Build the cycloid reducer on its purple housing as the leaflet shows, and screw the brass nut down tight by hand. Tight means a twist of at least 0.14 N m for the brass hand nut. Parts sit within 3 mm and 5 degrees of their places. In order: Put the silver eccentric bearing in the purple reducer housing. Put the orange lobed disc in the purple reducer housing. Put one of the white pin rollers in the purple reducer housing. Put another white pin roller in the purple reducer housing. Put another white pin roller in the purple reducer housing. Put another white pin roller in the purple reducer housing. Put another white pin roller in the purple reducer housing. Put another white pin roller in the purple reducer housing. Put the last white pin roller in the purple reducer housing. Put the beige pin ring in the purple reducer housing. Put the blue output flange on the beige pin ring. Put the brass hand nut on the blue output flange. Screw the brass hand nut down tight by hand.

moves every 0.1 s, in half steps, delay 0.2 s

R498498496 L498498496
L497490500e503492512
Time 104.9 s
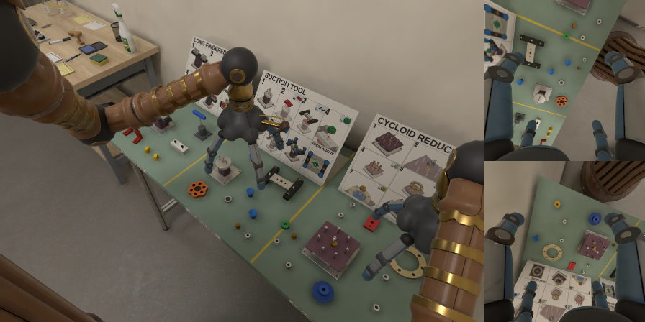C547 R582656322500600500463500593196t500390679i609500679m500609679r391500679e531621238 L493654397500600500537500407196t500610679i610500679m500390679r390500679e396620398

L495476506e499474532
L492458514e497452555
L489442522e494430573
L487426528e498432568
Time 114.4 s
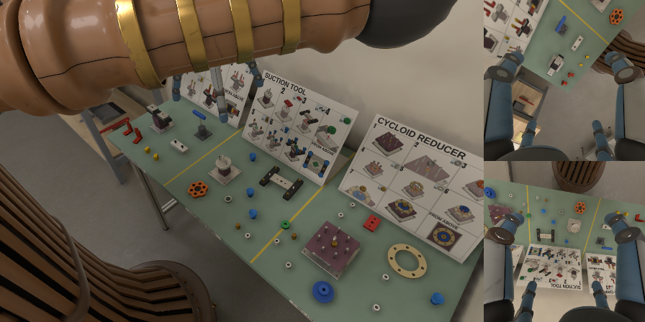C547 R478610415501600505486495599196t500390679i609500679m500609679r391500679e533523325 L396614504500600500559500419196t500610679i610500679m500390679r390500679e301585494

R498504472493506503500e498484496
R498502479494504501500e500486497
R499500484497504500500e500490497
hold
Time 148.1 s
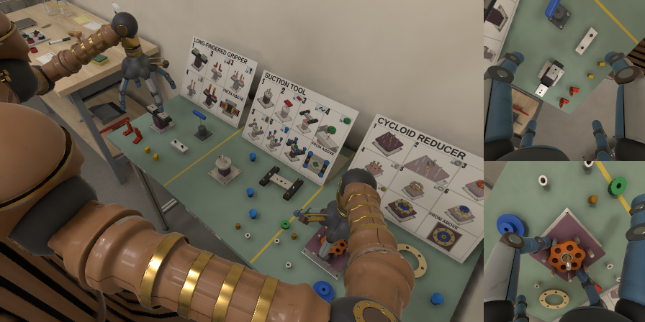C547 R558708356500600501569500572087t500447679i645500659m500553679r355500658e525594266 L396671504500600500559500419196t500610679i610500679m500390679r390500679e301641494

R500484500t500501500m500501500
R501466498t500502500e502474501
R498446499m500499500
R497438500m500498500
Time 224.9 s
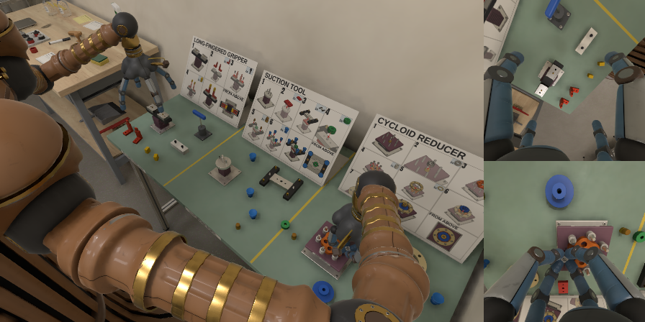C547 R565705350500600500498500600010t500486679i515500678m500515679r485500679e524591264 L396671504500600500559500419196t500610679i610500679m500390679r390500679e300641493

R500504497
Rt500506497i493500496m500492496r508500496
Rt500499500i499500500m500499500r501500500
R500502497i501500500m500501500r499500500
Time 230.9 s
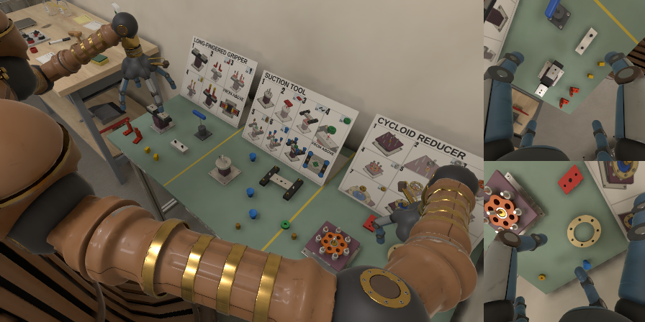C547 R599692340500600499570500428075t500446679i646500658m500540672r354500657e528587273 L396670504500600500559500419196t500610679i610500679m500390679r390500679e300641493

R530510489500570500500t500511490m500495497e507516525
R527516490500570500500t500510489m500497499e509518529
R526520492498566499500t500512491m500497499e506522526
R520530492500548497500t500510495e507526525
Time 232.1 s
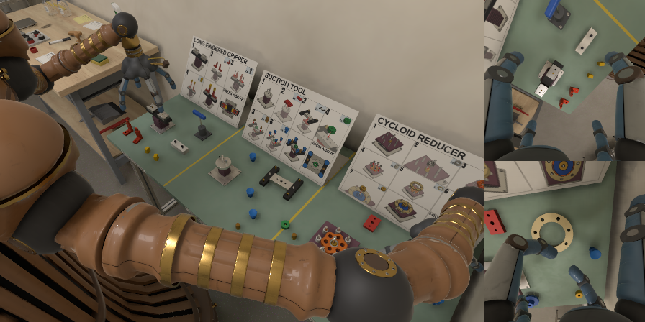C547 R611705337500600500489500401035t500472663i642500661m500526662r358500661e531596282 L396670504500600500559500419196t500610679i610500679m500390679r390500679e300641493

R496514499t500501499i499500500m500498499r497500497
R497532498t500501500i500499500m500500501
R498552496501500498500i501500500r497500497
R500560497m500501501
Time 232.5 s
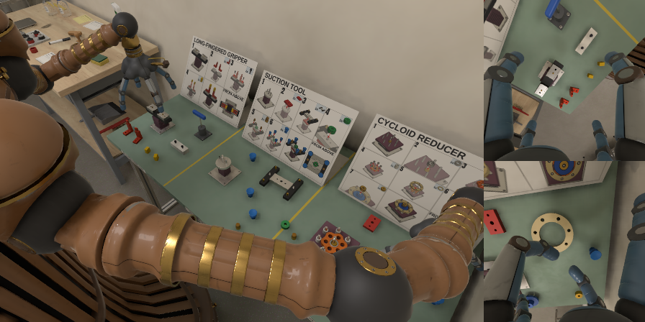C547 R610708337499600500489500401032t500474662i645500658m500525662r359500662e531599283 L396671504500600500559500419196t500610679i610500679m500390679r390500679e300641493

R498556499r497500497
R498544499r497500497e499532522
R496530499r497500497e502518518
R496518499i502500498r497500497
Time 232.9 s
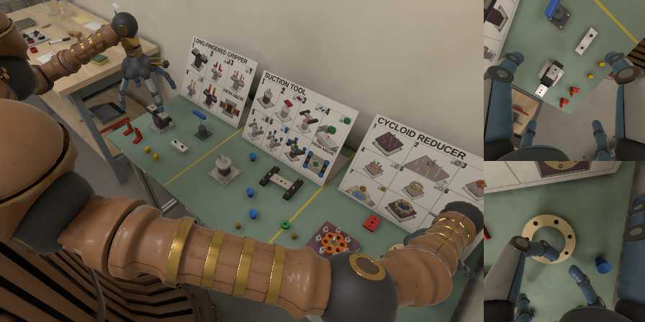C547 R611720337500600500489500401032t500474662i645500659m500526663r360500663e530607286 L396671504500600500559500419196t500610679i610500679m500390679r390500679e300641493

R498508499
R498500499
Rr494500495
Rt500502501i502500498m500497500r491500492
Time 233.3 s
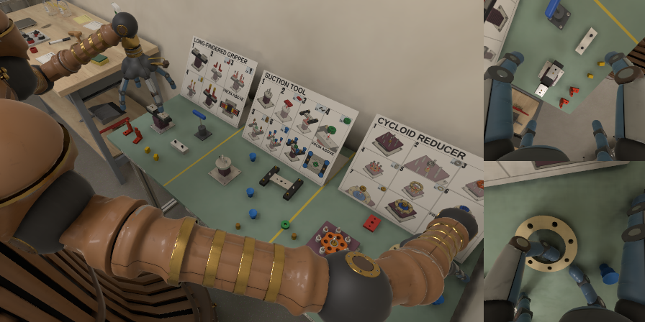C547 R611724337500600500489500401032t500474662i644500659m500526663r362500664e530609287 L396670504500600500559500419196t500610679i610500679m500390679r390500679e300641493

Rt500504501m500495500r492500493
Rt500505500m500495500
Rt500505500m500495500
Rt500505500m500495500
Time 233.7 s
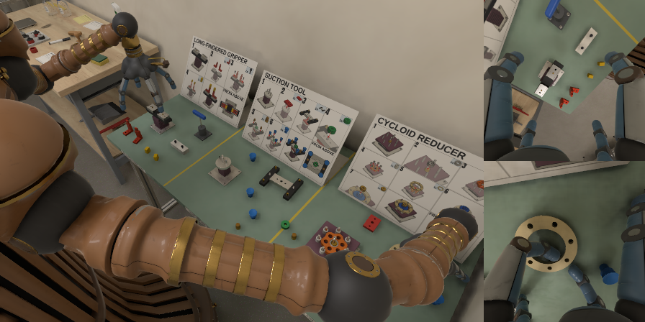C547 R611724337500600500489500401026t500477663i643500660m500523663r357500661e530609286 L396671504500600500559500419196t500610679i610500679m500390679r390500679e300641493

Rt500505500m500495500
Rt500505500m500495500
Rt500501499i502500498m500498498r498500498
Rt500502497i499500501m500495496r502500501
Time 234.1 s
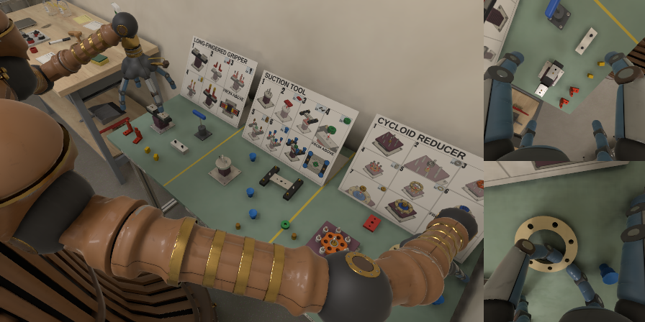C547 R611724337500600500489500401016t500482664i643500660m500518664r357500660e530608286 L396671504500600500559500419196t500610679i610500679m500390679r390500679e300641493

Ri495500504m500495495r505500504
R498494499t500504497i493500505m500494496r506500505
R497488500t500504498i493500505m500494497r505500503
R499482502i492500506r504500503
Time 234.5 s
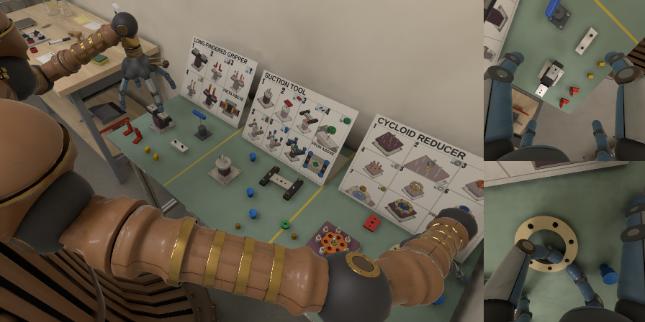C547 R610724337500600500489500401015t500483663i640500663m500517662r362500664e530608286 L396671504500600500559500419196t500610679i610500679m500390679r390500679e300641493

R499480502i492500505
R499480502i493500505r506500504
R497482500r504500502
R497488500i496500502
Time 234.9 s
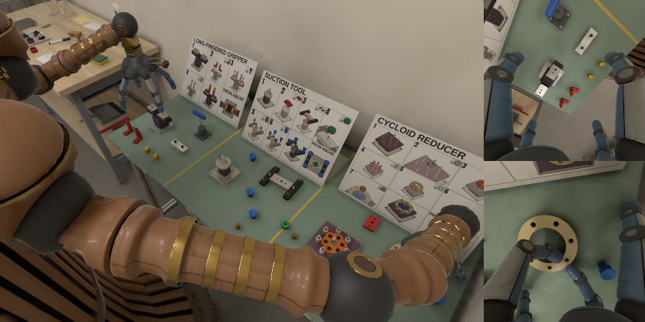C547 R611720337500600500489500401015t500483663i630500670m500517663r366500668e530606285 L396671504500600500559500419196t500610679i610500679m500390679r390500679e300641493

Ri499500501r503500502
Ri499500500r506500503
hold
Rt500505496i502500498m500493495r502500501
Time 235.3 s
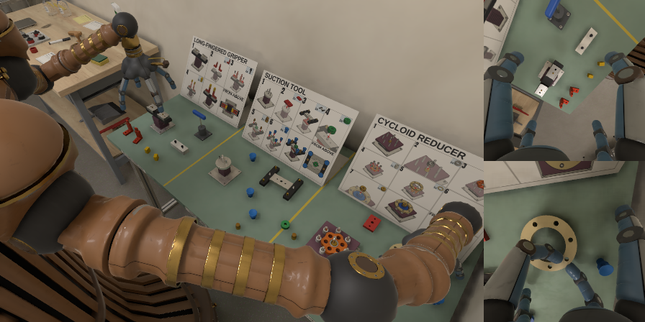C547 R611719337500600500489500401014t500483663i627500672m500517663r372500671e530605285 L396671504500600500559500419196t500610679i610500679m500390679r390500679e300641493

Rt500510493i500500499m500486490
Rt500515488i497500501m500478482r501500500
Rt500516488i493500504m500477481r504500502
Rt500516487i493500504m500476480r506500503
Ri494500503r506500503
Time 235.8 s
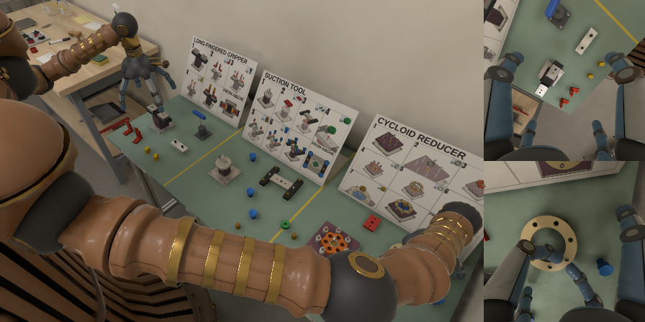C547 R611719337500600500489500401014t500484663i624500672m500517663r377500673e530605285 L396671504500600500559500419196t500610679i610500679m500390679r390500679e300641493

Ri495500502
Rr503500501
hold
R498496499
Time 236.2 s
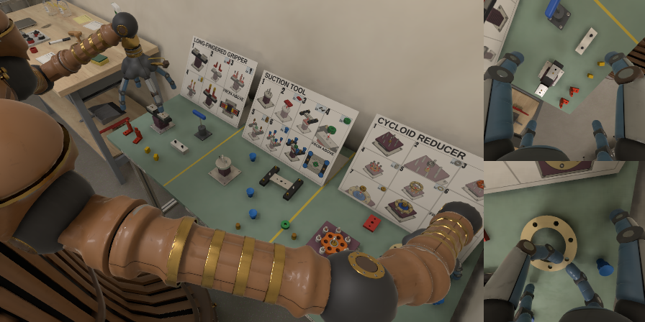C547 R611719337500600500489500401014t500484663i616500676m500517663r384500677e530605285 L396671504500600500559500419196t500610679i610500679m500390679r390500679e300641493

R498486499
R498474499
R496458499
R493442500e503462492
R478426504502490501500e498450476
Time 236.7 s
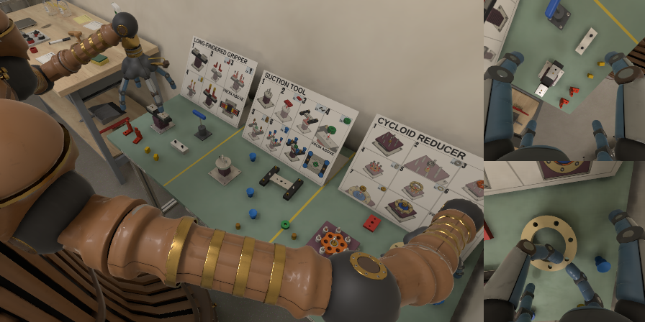C547 R611714337500600500489500401014t500484663i616500676m500517663r384500677e530602283 L396671504500600500559500419196t500610679i610500679m500390679r390500679e300641493

R460418508503480502500e493448463
R433430514506468505500e488452455
R412448520508458506500e485460449
R400470522508456506500e481478452
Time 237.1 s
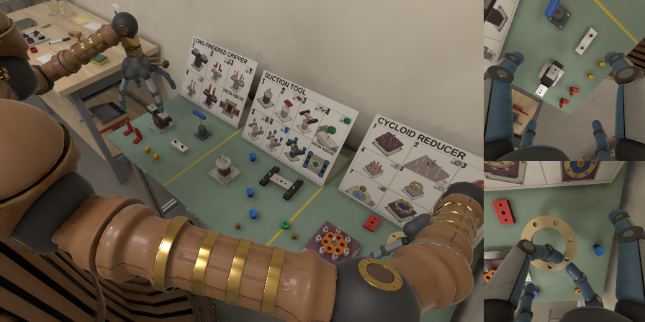C547 R602698339499600502504502400014t500484663i616500676m500517663r384500677e528590274 L396670504500600500559500419196t500610679i610500679m500390679r390500679e300641493

R398486525509456504500e482488457
R404498524509458504500
R410502522506462505500
R420506519508466503500
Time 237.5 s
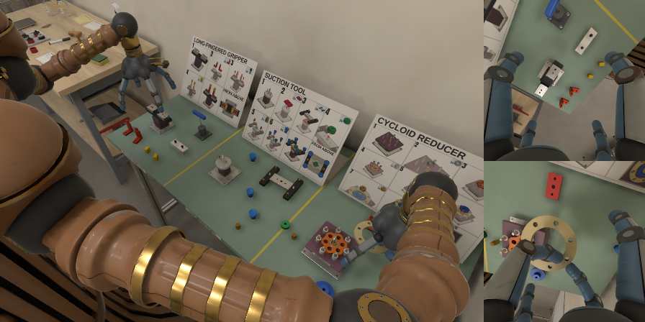C547 R580694345496600507536508407014t500484663i616500676m500517663r384500677e524585263 L396671504500600500559500419196t500610679i610500679m500390679r390500679e300641493

R432510515508472503500
R449514510505480504500e496510492
R461516509503486502500
R479516505502492501500
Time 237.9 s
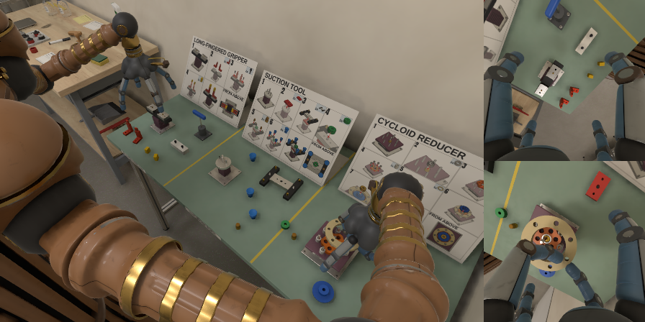C547 R566696348493599510555512417014t500484663i616500676m500517663r384500677e521586258 L396670504500600500559500419196t500610679i610500679m500390679r390500679e301641493

R492514501502498501500
hold
R498500499
hold
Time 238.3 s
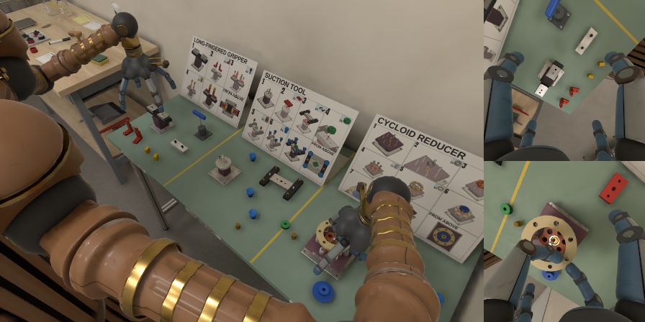C547 R563699349492599511558513419014t500484663i616500676m500517663r384500677e521588258 L396671504500600500559500419196t500610679i610500679m500390679r390500679e301641493

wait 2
R498502499503500500500
R500506497504500501500
R501508496507500500500
R500508497509498501500
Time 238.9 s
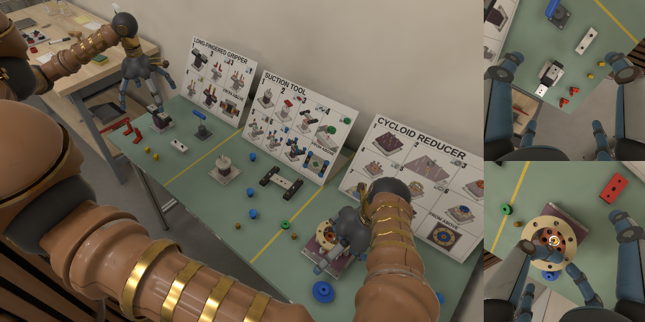C547 R563700349492599512558514420014t500484663i616500676m500517663r384500677e521589257 L396671504500600500559500419196t500610679i610500679m500390679r390500679e301641493

R498508496509498501500
R500510497510500500500
R500510497
R498508499503500500500
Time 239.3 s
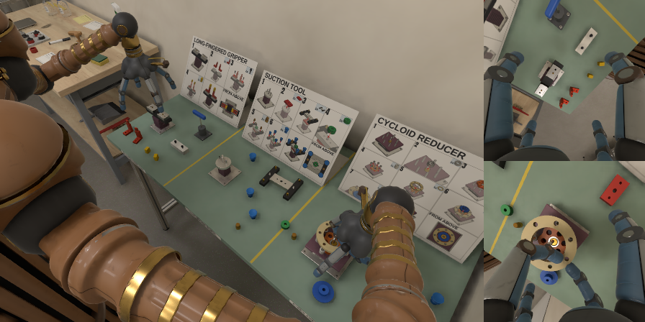C547 R563702349491598518558520421014t500484663i616500676m500517663r384500677e518594253 L396670504500600500559500419196t500610679i610500679m500390679r390500679e301641493

R497508500
R497508500t500516486i499500501m500477481r501500501
R497504500t500509493m500487491
Rt500500501i500500499m500499500r500500499
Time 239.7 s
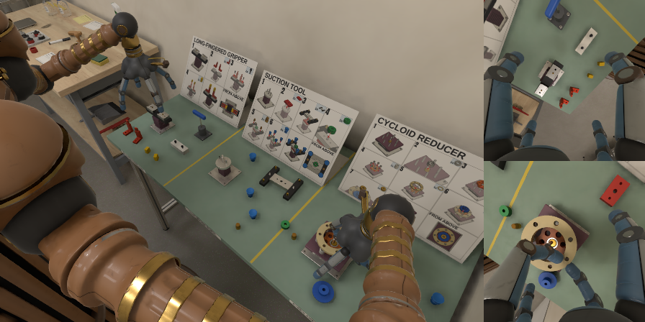C547 R564704349491598520558522421014t500484663i616500676m500517663r384500677e518596253 L396671504500600500559500419196t500610679i610500679m500390679r390500679e301641493

R498500499t500499500i500500499m500501500r500500499
Rt500498500m500502500
Rt500497499i501500500m500503500r499500500
Rt500496500m500504500
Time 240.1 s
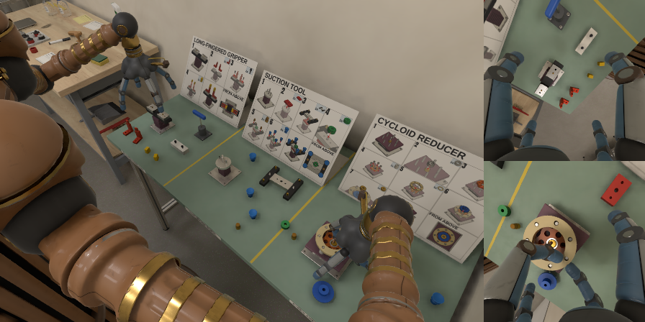C547 R564705349491598520558522422015t500483664i616500676m500517663r385500676e518596253 L396671504500600500559500419196t500610679i610500679m500390679r390500679e301641493

Rt500493500i513500494m500506500r487500494
Ri520500489r480500489
Rt500495500i520500488m500503500r480500488
Ri515500489r485500489
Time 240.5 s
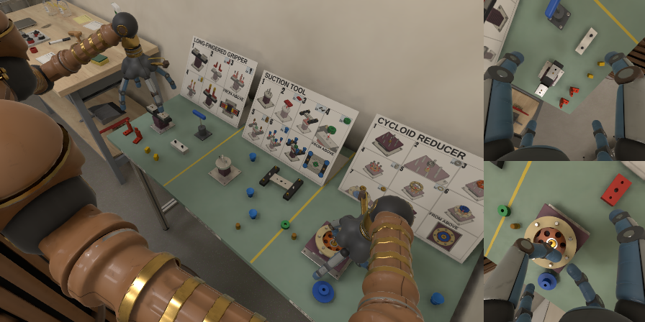C547 R564705349491597521558522421025t500478663i623500673m500522663r377500674e518596253 L396671504500600500559500419196t500610679i610500679m500390679r390500679e301641493

Rt500497500i511500492r489500492
Ri507500494r492500494
Rt500499501i504500496
Ri502500498
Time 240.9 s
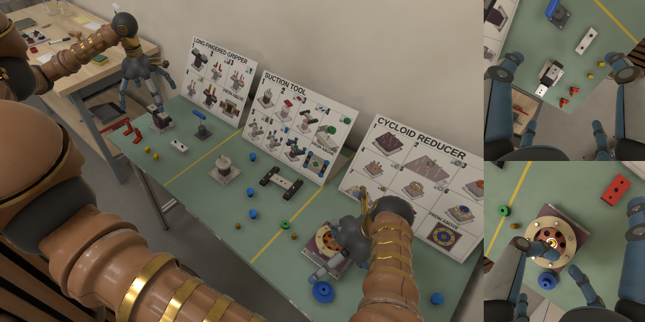C547 R564705349491597521558522422030t500475662i643500660m500524663r357500660e518596253 L396671504500600500559500419196t500610679i610500679m500390679r390500679e301641493

hold
R497492500e504490505
R498478499t500500501r499500499
R498464499496500499500
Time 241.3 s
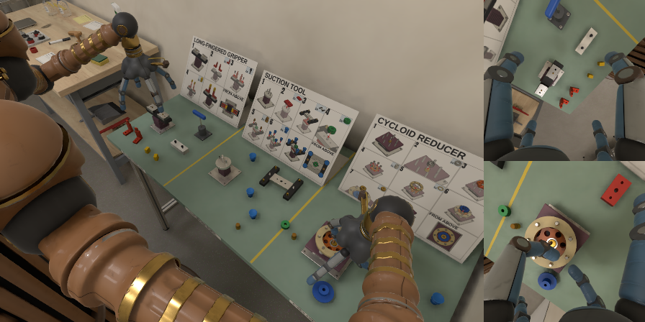C547 R564705349491597521558522422030t500475662i646500657m500524663r355500658e518595253 L396671504500600500559500419196t500610679i610500679m500390679r390500679e301641493

R497456500488500496500t500502500
R496458502480498490500
R495468504471498486500e529434555
R498480503474500488500e528446560
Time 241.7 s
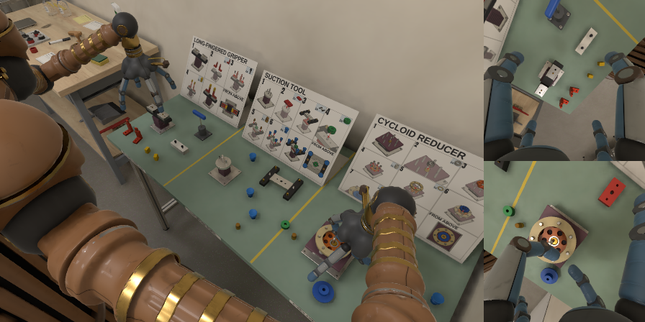C547 R564697349494599515559516420029t500476663i646500657m500524663r355500659e520587256 L396670504500600500559500419196t500610679i610500679m500390679r390500679e300641493

R500490503486500495500e516474536
Re507498515
hold
R498498496
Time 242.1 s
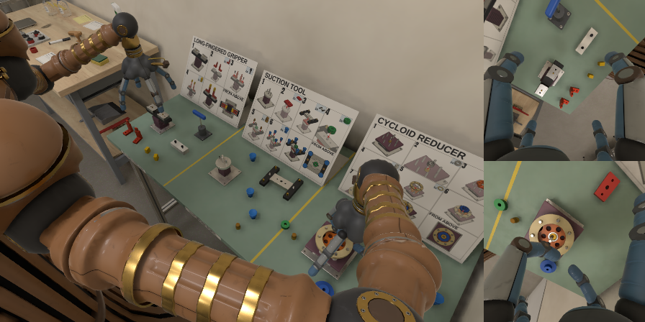C547 R564694349500600500559500420028t500476663i646500657m500524663r355500659e523579263 L396671504500600500559500419196t500610679i610500679m500390679r390500679e301641493

hold
Rt500499500
Rt500489508i495500505m500510508r503500503
Rt500465517i484500512m500537518r515500510
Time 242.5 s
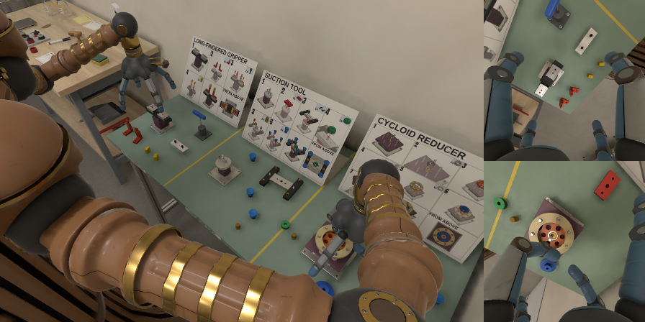C547 R564694349500600500559500420028t500476663i646500657m500524663r355500659e523579263 L396670504500600500559500419196t500610679i610500679m500390679r390500679e300641493

Rt500439518i472500518m500566518r524500516
Rt500433508i470500516m500570507r529500515
Rt500455499i479500510m500547498
Rt500474495m500526495
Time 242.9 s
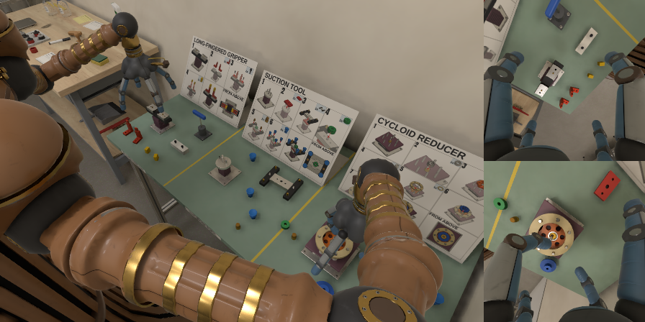C547 R564694349500600500559500420125t500428683i625500672m500572684r377500675e523579263 L396671504500600500559500419196t500610679i610500679m500390679r390500679e300641493

hold
hold
hold
R485494497500492500500t500506500i497500500m500497500r503500500
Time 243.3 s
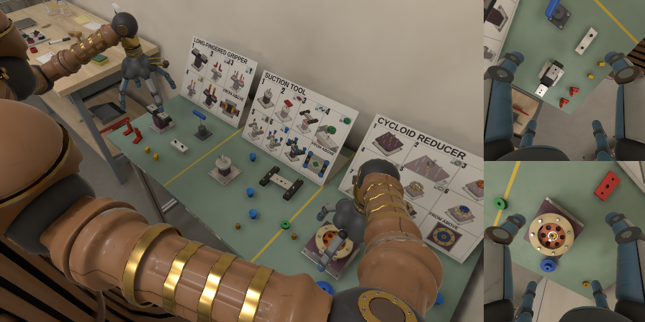C547 R564694349500600500559500420196t500391679i610500679m500609679r390500679e523579263 L396671504500600500559500419196t500610679i610500679m500390679r390500679e300641493

R469488492500480500500t500512500i491500500m500491500r509500500
R448488487500462500500t500513500i488500500m500488500r512500500
R429492486500446500500t500509500i489500500m500489500r512500500e486486475
R417496482500438500500t500506500i489500500m500489500r512500500e484482474
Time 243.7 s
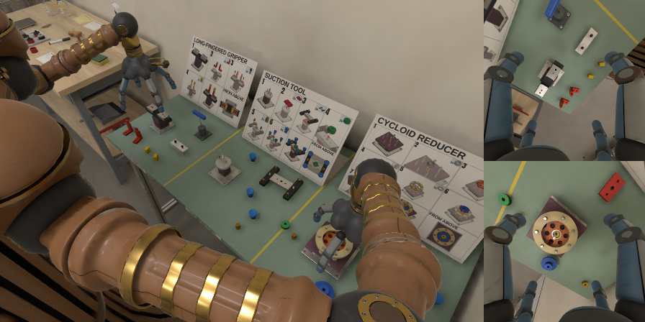C547 R559692348500600500568500427184t500399679i603500679m500603679r397500679e522577259 L396671504500600500559500419196t500610679i610500679m500390679r390500679e300641493

R412498481500434500500t500504500i489500500m500489500r512500500e485484477
R412504481499432502500t500504500i489500500m500489500r512500500e486488478
R412510481500432503500t500506500i489500500m500489500r512500500e487492481
R420518481500436503500t500507500i489500500m500489500r512500500e491498486
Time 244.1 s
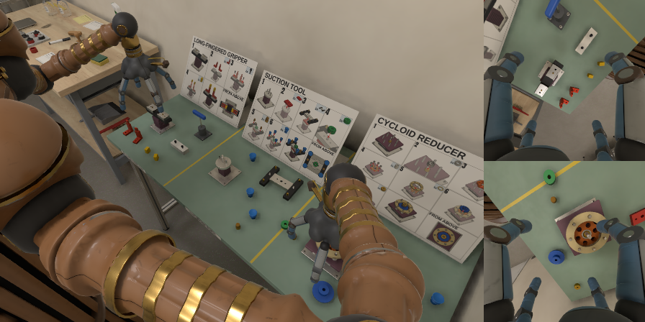C547 R541692344501600500595499468161t500408679i589500679m500589679r412500679e518573253 L396671504500600500559500419196t500610679i610500679m500390679r390500679e300641493

R430524484499444502500t500508500i489500500m500489500r512500500e497506493
R447532489499458502500t500509500i488500500m500488500r512500500e505516504
R464540491499472502500t500509500i488500500m500488500r512500500e508522506
R484538495500486500500t500509500i488500500m500488500r512500500
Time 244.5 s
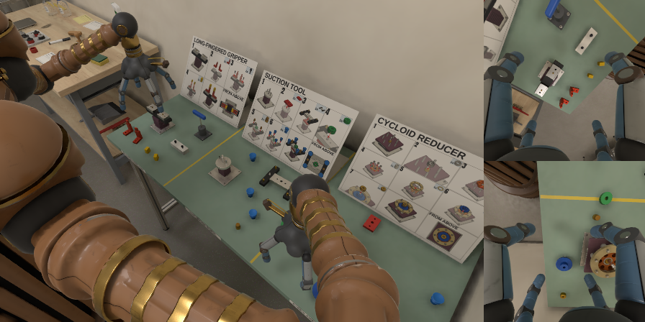C547 R524697341500600500599500515139t500417679i576500679m500575679r426500679e516574251 L396670504500600500559500419196t500610679i610500679m500390679r390500679e301640493

R494532498502496501500t500509500i488500500m500488500r512500500
R496522499t500510500i488500500m500488500r512500500
R497514498t500512500i488500500m500488500r512500500
R498506499t500512500i487500500m500487500r512500500
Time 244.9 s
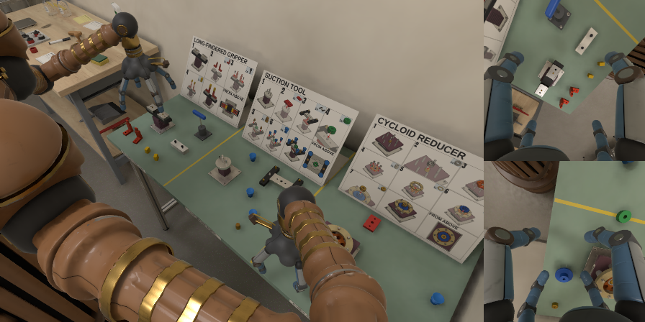C547 R521705340499600500597500524113t500429679i561500679m500561679r441500679e517579251 L396671504500600500559500419196t500610679i610500679m500390679r390500679e301641493

Rt500512500i494500500m500494500r505500500
Rt500512500i494500500m500494500r504500500
Rt500512500
Rt500502499i493500498m500493498r507500498
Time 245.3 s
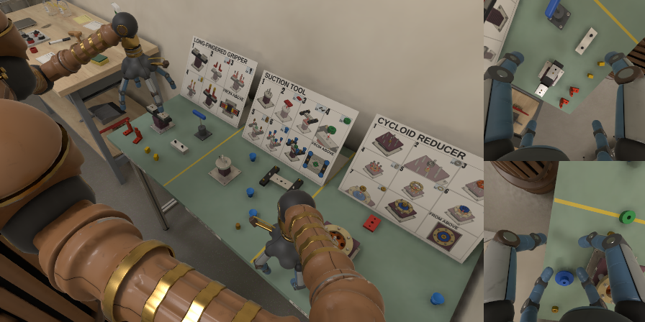C547 R521706340499600500597501524086t500444679i549500679m500549679r452500679e517580252 L396671504500600500559500419196t500610679i610500679m500390679r390500679e301641493

Rt500509497i482500494m500482494r518500494
R500500497t500504500i497500500m500498500r503500500
R511500491t500509501i496500502m500497502r503500502
R525502483t500508502i495500503m500496503r504500503
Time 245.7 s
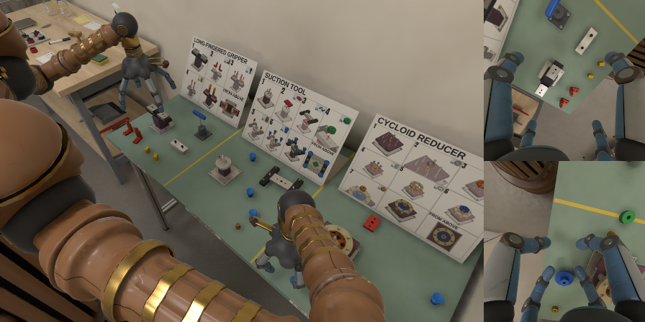C547 R521706340499600500597501524063t500454677i537500676m500537676r463500676e517580251 L396671504500600500559500419196t500610679i610500679m500390679r390500679e301641493

R540504472t500511501i491500501m500490501r509500501e495492496
R553508464t500510500i495500500m500495500r505500500
R561508460t500506500i496500500m500496500r504500500
R562508458t500503498i494500498m500494498r505500498
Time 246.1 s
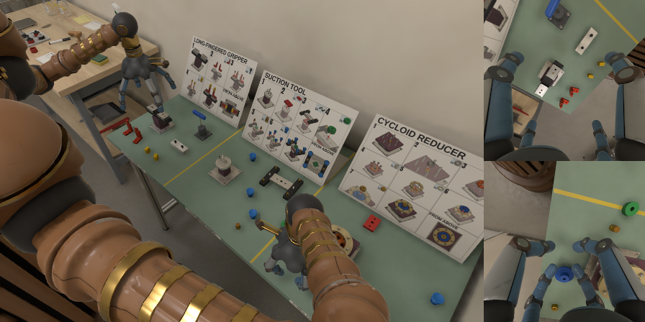C547 R528707336499600500597501524048t500465679i532500679m500532679r468500679e516579249 L396671504500600500559500419196t500610679i610500679m500390679r390500679e301641493

R556508464498500499500t500507497i487500495m500487495r512500495
R548512471t500501500i499500500m500499500r501500500e500504497
R531520481i504500502m500504502r497500502e505508506
R515528489
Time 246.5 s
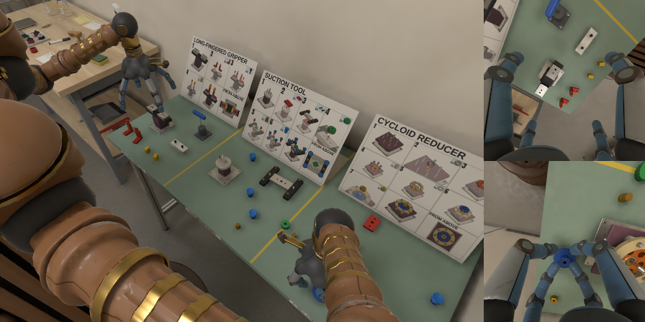C547 R541709328499600500597501524032t500473677i524500676m500524676r475500676e514580246 L396670504500600500559500419196t500610679i610500679m500390679r390500679e301640493

R505524496i503500501
R501514498
R498506499
hold
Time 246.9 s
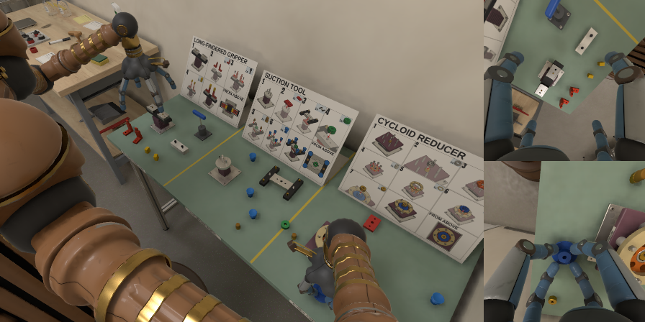C547 R545715326499600500597501524040t500471679i529500679m500530679r471500679e515583247 L396671504500600500559500419196t500610679i610500679m500390679r390500679e301640493

hold
Rt500502500i497500500m500497500r503500500
Rt500504500i495500500m500495500r505500500
Rt500504500i495500500m500494500
Rt500504500i495500500m500494500r505500500
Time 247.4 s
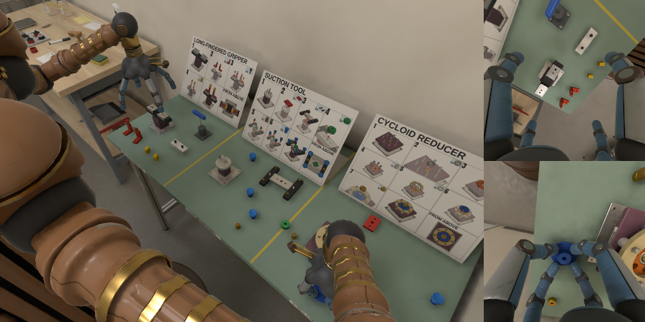C547 R545715325500600499597500524038t500472679i528500679m500529679r472500679e515583247 L396671504500600500559500419196t500610679i610500679m500390679r390500679e301640493

Rt500504500i495500500m500494500r505500500
Rt500504501i495500500m500494500r505500500
Rt500504501i494500500m500494500r506500500
Rt500503498i494500497m500494497r505500497
